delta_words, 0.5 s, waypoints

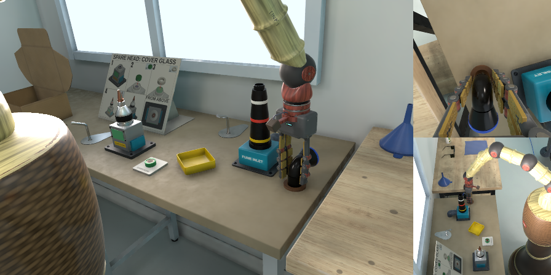R 195 474 744, 1 100 0, -62 0 79, 45. Base. Camera 515, -4 43 90, 100 8 0

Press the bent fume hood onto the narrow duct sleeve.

R right 0 tipaway 0 close 25 B500500500
